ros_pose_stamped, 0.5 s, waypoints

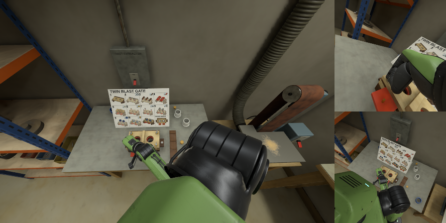R 460 -97 90, 33 10 -94, 94 -4 33, 0, tips 21 44 80, 18 44 123, 6 43 75, -10 40 66. Base. Head -49 52. Camera 99 -57 779, 41 -47 -78, -75 -66 0
pose: {position: {x: 0.4595, y: -0.0967, z: 0.0902}, orientation: {x: 0.705, y: 0.687, z: 0.156, w: 0.083}}
gripper: {position: 0.0000}
thumb: {thumb_x: 0.0210, thumb_y: 0.0440, thumb_z: 0.0803}
index: {index_x: 0.0178, index_y: 0.0441, index_z: 0.1232}
middle: {middle_x: 0.0062, middle_y: 0.0433, middle_z: 0.0747}
ring: {ring_x: -0.0100, ring_y: 0.0402, ring_z: 0.0663}
base: {forward: 0.0000, left: 0.0000, turn_left: 0.000}
head: {pan: -0.849, tilt: 0.900}

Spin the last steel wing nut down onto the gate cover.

pose: {position: {x: 0.4768, y: -0.0944, z: 0.0910}, orientation: {x: 0.704, y: 0.688, z: 0.157, w: 0.083}}
thumb: {thumb_x: 0.0216, thumb_y: 0.0447, thumb_z: 0.0809}
index: {index_x: 0.0169, index_y: 0.0469, index_z: 0.1242}
middle: {middle_x: 0.0062, middle_y: 0.0433, middle_z: 0.0746}
ring: {ring_x: -0.0100, ring_y: 0.0402, ring_z: 0.0662}
